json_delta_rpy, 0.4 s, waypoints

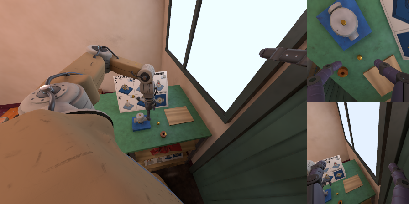R 386 11 594, 74 62 -27, 60 -79 -16, 126, tips 0 -74 146, 0 74 147. L 348 396 131, 12 2 -99, 87 48 11, 67, tips 0 42 146, 0 -41 146. Base. Head 49 45. Camera 71 63 670, 47 53 -70, 75 -66 0

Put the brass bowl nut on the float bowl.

{"right": {"position": {"x": 0.1, "y": 0.1, "z": -0.1}, "rotation": {"roll": 0.1, "pitch": -0.1, "yaw": 0.1}}, "left": {"position": {"x": 28.0, "y": -20.3, "z": -33.7}, "rotation": {"roll": -1.9, "pitch": 5.3, "yaw": 39.8}, "thumb": {"thumb_x": 0.0, "thumb_y": 0.4, "thumb_z": 0.0}, "index": {"index_x": 0.0, "index_y": 0.3, "index_z": 0.0}}, "head": {"pan": -0.1, "tilt": 0.0}}
